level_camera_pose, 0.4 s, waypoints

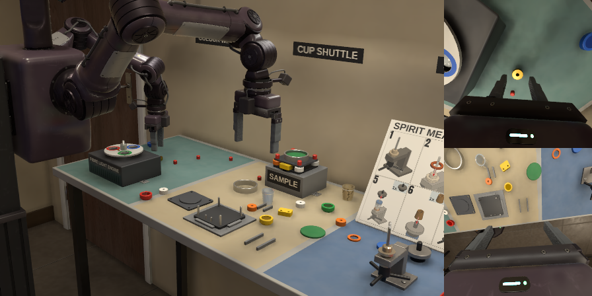R 84 365 1172, 0 100 0, 67 0 -75, 110. L -231 565 1761, 0 100 0, 28 0 96, 47. Base. Camera 1485, 0 31 95, 100 -1 0
R521591543500600500567500425110 L442641690500600500528500596047 B500500500

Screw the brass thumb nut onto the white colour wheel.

L443652690499600500511500599047
